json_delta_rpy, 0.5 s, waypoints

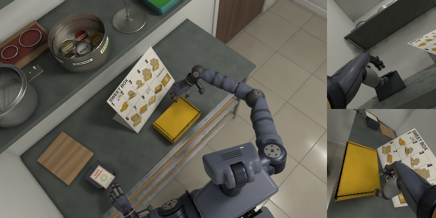R 632 -120 958, 0 0 -100, 20 98 0, 43, tips 14 18 124, 21 76 125, 4 76 126, -13 77 121, -27 79 109. L 388 420 898, 97 9 -24, -24 -3 -97, 29, tips 15 -25 125, 24 -69 125, 6 -69 126, -10 -40 66, -22 -39 60. Base. Camera -70 241 2392, 43 -15 -89, -48 -87 -9

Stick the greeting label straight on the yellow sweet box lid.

{"right": {"position": {"x": 0.0, "y": 0.1, "z": -0.1}, "thumb": {"thumb_x": 0.1, "thumb_y": 0.2, "thumb_z": 0.0}, "index": {"index_x": 0.0, "index_y": -0.7, "index_z": 0.0}, "middle": {"middle_x": 0.0, "middle_y": 0.2, "middle_z": 0.0}, "ring": {"ring_x": 0.0, "ring_y": 0.5, "ring_z": 0.0}, "little": {"little_x": -0.1, "little_y": 0.7, "little_z": 0.0}}, "left": {"position": {"x": 28.5, "y": 17.2, "z": -2.6}, "rotation": {"roll": 0.0, "pitch": 0.1, "yaw": 0.1}, "grip": 0.21, "thumb": {"thumb_x": 0.1, "thumb_y": -3.2, "thumb_z": -0.2}, "index": {"index_x": 0.0, "index_y": 4.2, "index_z": 0.0}, "middle": {"middle_x": 0.0, "middle_y": 5.0, "middle_z": -0.3}, "ring": {"ring_x": 0.0, "ring_y": 0.0, "ring_z": -0.6}, "little": {"little_x": 0.9, "little_y": 0.0, "little_z": -0.1}}, "base": {"forward": -0.1, "left": 0.0, "turn_left": 0.0}}
